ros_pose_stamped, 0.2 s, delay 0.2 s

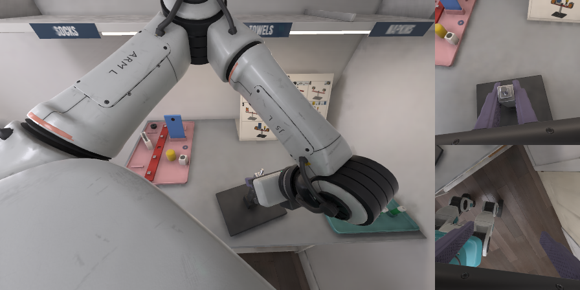R 280 -264 1108, -17 0 -99, 2 -100 0, 128. L 375 104 991, 31 48 -82, 84 -55 -1, 22. Base. Head 38 45. Camera 134 50 1359, 56 44 -71, 62 -79 0
right_pose: {position: {x: 0.2804, y: -0.2637, z: 1.1082}, orientation: {x: -0.996, y: -0.008, z: 0.086, w: 0.002}}
right_gripper: {position: 0.1280}
left_pose: {position: {x: 0.3747, y: 0.1044, z: 0.9906}, orientation: {x: -0.840, y: -0.453, z: -0.260, w: 0.144}}
left_gripper: {position: 0.0216}
base: {forward: 0.0000, left: 0.0000, turn_left: 0.000}
head: {pan: 0.665, tilt: 0.786}

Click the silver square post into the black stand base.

right_pose: {position: {x: 0.2806, y: -0.2637, z: 1.1082}, orientation: {x: -0.996, y: -0.008, z: 0.086, w: 0.002}}
left_pose: {position: {x: 0.3752, y: 0.1051, z: 0.9848}, orientation: {x: -0.839, y: -0.454, z: -0.263, w: 0.142}}
left_gripper: {position: 0.0004}
base: {forward: 0.0001, left: 0.0001, turn_left: 0.000}
